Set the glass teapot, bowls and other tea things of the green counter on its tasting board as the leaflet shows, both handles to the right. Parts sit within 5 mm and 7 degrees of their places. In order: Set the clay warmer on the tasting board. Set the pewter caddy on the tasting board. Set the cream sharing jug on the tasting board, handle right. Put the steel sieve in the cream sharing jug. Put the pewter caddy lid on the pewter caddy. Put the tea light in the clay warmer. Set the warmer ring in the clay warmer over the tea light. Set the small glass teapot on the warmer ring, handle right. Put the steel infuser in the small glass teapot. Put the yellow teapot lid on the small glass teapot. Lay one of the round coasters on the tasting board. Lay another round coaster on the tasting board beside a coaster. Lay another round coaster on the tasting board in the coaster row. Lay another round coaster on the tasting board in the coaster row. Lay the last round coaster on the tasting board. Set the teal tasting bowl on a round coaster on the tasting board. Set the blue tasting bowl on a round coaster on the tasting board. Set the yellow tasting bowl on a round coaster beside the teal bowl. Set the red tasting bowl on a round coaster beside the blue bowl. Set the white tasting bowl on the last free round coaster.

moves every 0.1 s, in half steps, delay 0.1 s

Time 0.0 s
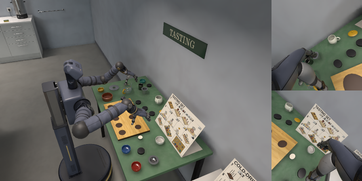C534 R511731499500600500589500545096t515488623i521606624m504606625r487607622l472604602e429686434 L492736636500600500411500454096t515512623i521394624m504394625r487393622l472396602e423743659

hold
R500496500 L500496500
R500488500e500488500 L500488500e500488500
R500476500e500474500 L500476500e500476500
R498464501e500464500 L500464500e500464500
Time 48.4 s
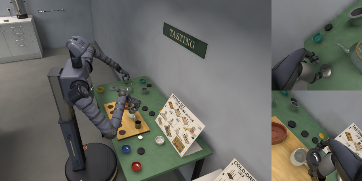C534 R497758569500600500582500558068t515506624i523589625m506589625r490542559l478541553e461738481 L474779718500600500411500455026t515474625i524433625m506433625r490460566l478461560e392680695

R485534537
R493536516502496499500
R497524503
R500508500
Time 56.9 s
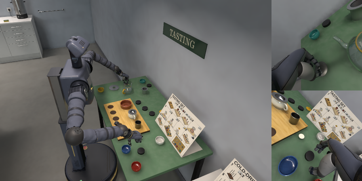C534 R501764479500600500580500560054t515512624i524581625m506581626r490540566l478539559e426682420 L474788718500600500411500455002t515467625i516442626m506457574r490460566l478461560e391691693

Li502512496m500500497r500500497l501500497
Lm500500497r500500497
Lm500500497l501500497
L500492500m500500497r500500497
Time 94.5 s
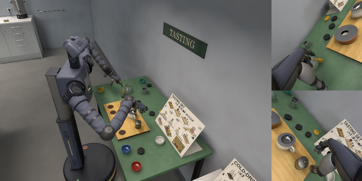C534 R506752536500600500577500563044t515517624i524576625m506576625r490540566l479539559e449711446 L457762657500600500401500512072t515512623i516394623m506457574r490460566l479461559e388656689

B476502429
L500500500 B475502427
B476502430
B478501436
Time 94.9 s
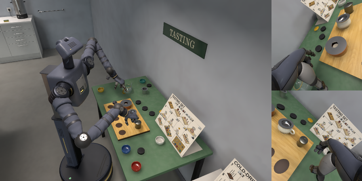C534 R487752507500600500590500543044t515517624i524576625m506576625r490540566l479539559e414711435 L468762637500600501407500536072t515512623i516394623m506457574r490460566l479461559e407656686

B481501445
B485501455
L501502502498500501500 B489501468
R503502503 B494500483
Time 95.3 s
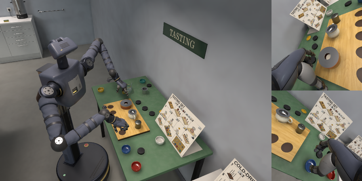C534 R473752495500600500595500531044t515517624i524576625m506576625r490540566l479539559e390711432 L471762626500600500412500548072t515512623i516394623m506457574r490460566l479461559e418656682

L500500504
R503500503 L502500504
R503500501
hold
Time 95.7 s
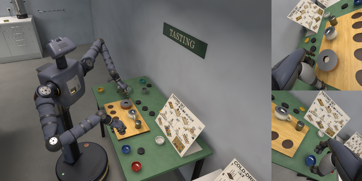C534 R472752494500600500596500529044t515517624i524576625m506576625r490540566l479539559e389711432 L472762625500600500413500549072t515512623i516394623m506457574r490460566l479461559e418656681

hold
hold
hold
hold
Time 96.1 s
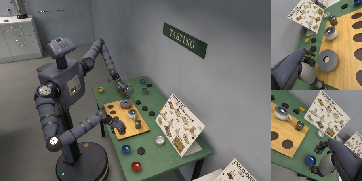C534 R472752494500600500596500529044t515517624i524576625m506576625r490540566l479539559e389711432 L472762625500600500413500549072t515512623i516394623m506457574r490460566l479461559e418656681

hold
hold
hold
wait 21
L503476512
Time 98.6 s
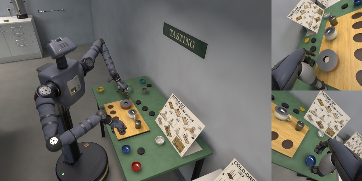C534 R472752494500600500596500529044t515517624i524576625m506576625r490540566l479539559e389711432 L472762625500600500413500549072t515512623i516394623m506457574r490460566l479461559e418656681

L504452526
L506438552500498500500
L508436572
L513446590500498500500
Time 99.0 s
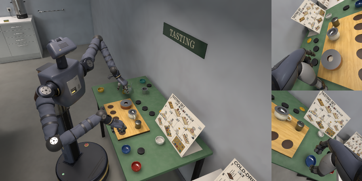C534 R472752494500600500596500529044t515517624i524576625m506576625r490540566l479539559e389711432 L473752633500600500413500548072t515512623i516394623m506457574r490460566l479461559e412641677

L514464598500498500500
L515484606500496500500
L516500608
L515520604500498500500
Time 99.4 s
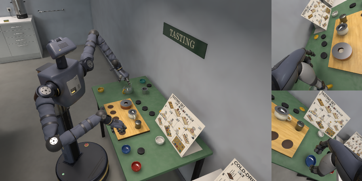C534 R472752493500600500596500529044t515517624i524576625m506576625r490540566l479539559e389711432 L476746654500600500412500547072t515512623i516394623m506457574r490460566l479461559e409635675

L513542596500498500500
L512562582500498500500
L508574568
L506570547
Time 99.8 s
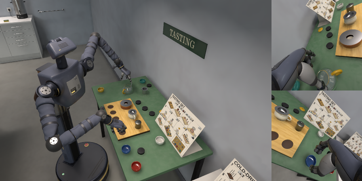C534 R472752494500600500596500529044t515517624i524576625m506576625r490540566l479539559e389711432 L479756674500600499411500546072t515512623i516394623m506457574r490460566l479461559e413647680

L504554526502498499500
L501528508
L500508500
hold
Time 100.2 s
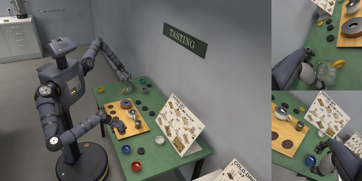C534 R472752494500600500596500529044t515517624i524576625m506576625r490540566l479539559e389711432 L480765679500600500411500545072t515512623i516394623m506457574r490460566l479461559e415654681

hold
hold
hold
hold
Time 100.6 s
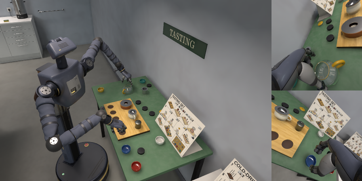C534 R472752494500600500596500529044t515517624i524576625m506576625r490540566l479539559e389711432 L480765679500600500411500545072t515512623i516394623m506457574r490460566l479461559e415654681

hold
Lt500501500i500499500m500500501
Lt500506497i501492497m500498511r500500503l500500501
Lt498514493i503489494m498473535r499491529l501500515
Lt501519488i505482488m498435538r496456548l497480540
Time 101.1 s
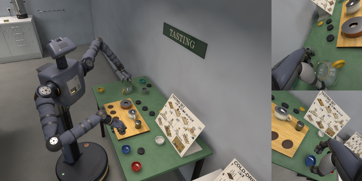C534 R472752494500600500596500529044t515517624i524576625m506576625r490540566l479539559e389711432 L480765679500600500411500545084t514519620i517387621m505452590r489460575l479462564e415654681

Lt502517487i504483487m499421520r498418534l492438539
Lt500511490i503489490m500444500r499425511l489417508
Lt500505495i501494494r500454491l492439487
Lt498502498m500490495r500482491l500476484
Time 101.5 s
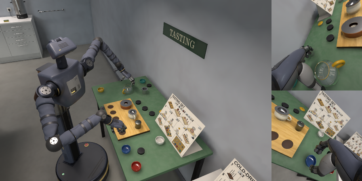C534 R472752494500600500596500529044t515517624i524576625m506576625r490540566l479539559e389711432 L480765679500600500411500545096t515536607i521371609m504376611r487377609l468383593e415654681

Lt500500499l501493492
L498510501t500493506i500507506m500502504r500504504l503503503
L498526501t501490508i500507505m500504504r500504504l501502502
L500538500t500493506i500507505m500505504r500505504
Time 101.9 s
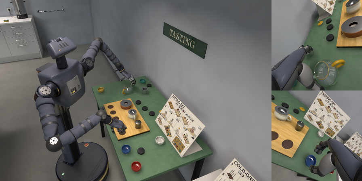C534 R472752493500600500596500529044t515517624i524576625m506576625r490540566l479539559e389711432 L480768679500600500411500545096t515531612i521375612m504374612r487374609l471381590e415656682

L502540499t500498502i500505504m500505504r500505504l501502502
L500540500i500503503m500505504
L499540498t500499500
L500538500m500501500
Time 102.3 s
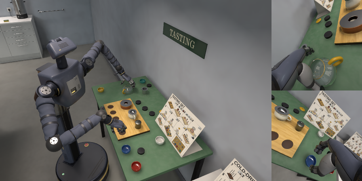C534 R472752494500600500596500529044t515517624i524576625m506576625r490540566l479539559e389711432 L480777679500600500411500545096t515528614i521380616m504380616r487379613l472383592e418663683

L500536500i500503501m500501500
L500536500t500501500i500501500m500499500
L500534500t500502499i500501500m500500501
L500524500t500498501i500502501m500502500
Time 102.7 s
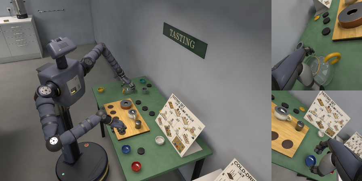C534 R472752494500600500596500529044t515517624i524576625m506576625r490540566l479539559e389711432 L480785679500600500411500545096t515528614i521381616m504379617r487379613l472383592e421669683

Lt500492504i500505502m500504501
Li500505502
hold
Lt500503499i500502503m500504504r500508505l500507506
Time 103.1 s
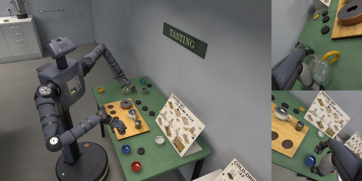C534 R472752494500600500596500529044t515517624i524576625m506576625r490540566l479539559e389711432 L480786679500600500411500545096t515520618i521387618m504383617r487379613l472383592e422670683

Lt500494504i500506505m500509507r500512508l500511509
Lt500492505i500508506m500510507r500512507l500511508
Lt500491505i500512505m500512504r500512504l501509506
L498500501t500494503i501500500m500512502r500512502l501510506
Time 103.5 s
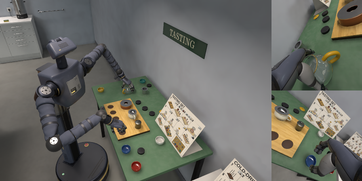C534 R472752494500600500596500529044t515517624i524576625m506576625r490540566l479539559e389711432 L480786679500600500411500545096t515516621i521392623m504394625r487393621l472395602e422670683

Lt500501499i500499499m500511500r500511501
Lt500490503i500503501m500501500r500502500l500501501
Lt500475506i499511504m500504501
Lt500461508i499516505m500507502r500499500
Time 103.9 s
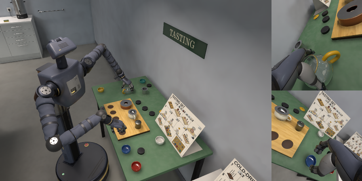C534 R472752494500600500596500529044t515517624i524576625m506576625r490540566l479539559e389711432 L480786679500600500411500545096t515518620i521391623m504394625r487397621l472401605e422669683

Lt500462507i499518505m501511502r501505501
L504494498t499466505i499521505m501512501
L502480499t499473503i499522505m501514501r501508502e484486502
L502464499e476478504
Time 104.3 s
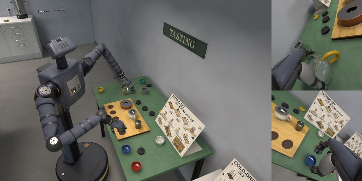C534 R472752494500600500596500529044t515517624i524576625m506576625r490540566l479539559e389711432 L480784679500600500411500545096t515509623i521395624m504395625r487398621l472401605e420668683

L499456498i499516504
L497462499
L500480500
hold
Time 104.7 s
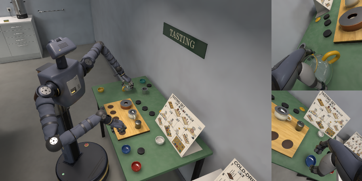C534 R471752493500600500596500529044t515517624i524576625m506576625r490540566l479539559e389711432 L480777679500600500411500545096t515511623i522394624m504396626r487399622l472401605e417663683

hold
hold
L497498499
hold
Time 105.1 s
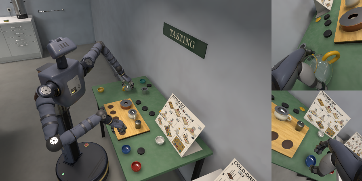C534 R472752494500600500596500529044t515517624i524576625m506576625r490540566l479539559e389711432 L480777679500600500411500545096t515511623i522394624m504396626r487399622l472401605e417664683

L496498500
L496498500
hold
hold
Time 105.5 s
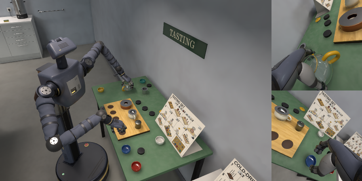C534 R472752494500600500596500529044t515517624i524576625m506576625r490540566l479539559e389711432 L479777679500600500411500545096t515511623i522394624m504396626r487399622l472401605e417663683

L501474491500496500500
L502450478500492500500
L501448454500482500500
L504458429500472500500
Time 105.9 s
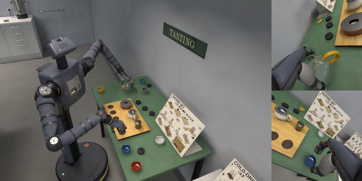C534 R472752494500600500596500529044t515517624i524576625m506576625r490540566l479539559e389711432 L480770674500600500408500538096t515511623i522394624m504396626r487399622l472401605e413657682

L511470416500466500500
L516482413500466500500t498472504i498516504m502511501r501505501
L525488412498466501500
L533488413498464501500
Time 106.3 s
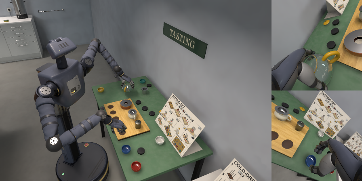C534 R472752494500600500596500529044t515517624i524576625m506576625r490540566l479539559e389711432 L483765655500600500401500514096t514511623i521394624m504396626r487398622l472401605e409660684

L541488416500464500500
L546486416502464499500
L543486415502464499500
L534486415500464500500t500472504
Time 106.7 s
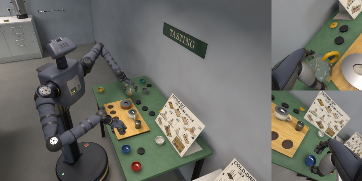C534 R472752494500600500596500529044t515517624i524576625m506576625r490540566l479539559e389711432 L492763637500600500401500486096t514511623i521394624m504396626r487398622l472401605e420670683

L507488413500466500500
L479492411500466500500
L452508420502472499500
L439526434503478501500
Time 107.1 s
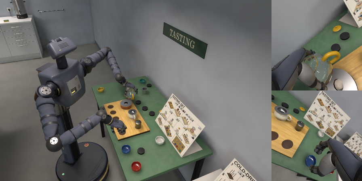C534 R472752494500600500596500529044t515517624i524576625m506576625r490540566l479539559e389711432 L489762619501600500407500462096t514511623i521394624m504396626r488399622l472401605e437678677

L441536457501486502500t501472504m501511501
L457534479
L477520492
hold
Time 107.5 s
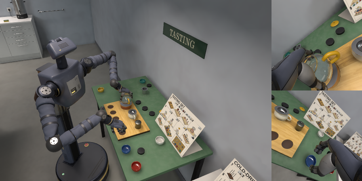C534 R472752494500600500596500529044t515517624i524576625m506576625r490540566l479539559e389711432 L480768612500600500410500457096t515511623i521394624m504396626r488399622l472401605e444684673

hold
L500498500
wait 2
L501500502500498500500
L503500501
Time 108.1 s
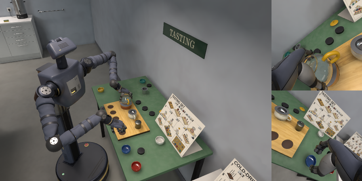C534 R472752494500600500596500529044t515517624i524576625m506576625r490540566l479539559e389711432 L480768612500600500410500457096t515511623i521394624m504396626r488399622l472401605e444684673

hold
hold
hold
L500504500
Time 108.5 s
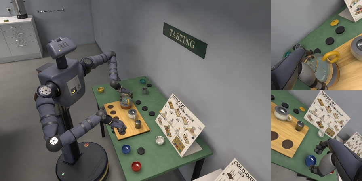C534 R472752494500600500596500529044t515517624i524576625m506576625r490540566l479539559e389711432 L480769613500600500410500456096t515511623i521394624m504396626r488399622l472401605e444684672

L501510502
L501510502
L500508500
hold
